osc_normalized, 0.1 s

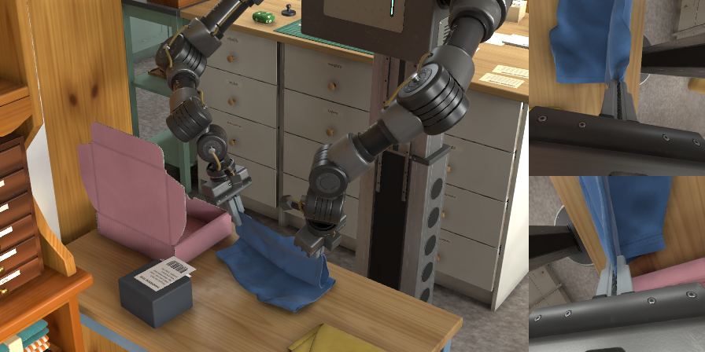R 397 -148 84, -15 25 -96, 97 -15 -19, 3. L 441 118 130, -38 -34 -86, -93 15 35, 3. Base. Camera 1644 979 1109, -67 -57 -47, -64 77 0

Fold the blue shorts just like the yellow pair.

[0.014, -0.003, -0.012, -0.004, 0.011, -0.004, 1.00, 0.026, -0.002, -0.025, -0.012, 0.025, 0.001, 1.00, 0.000, 0.000, 0.000]
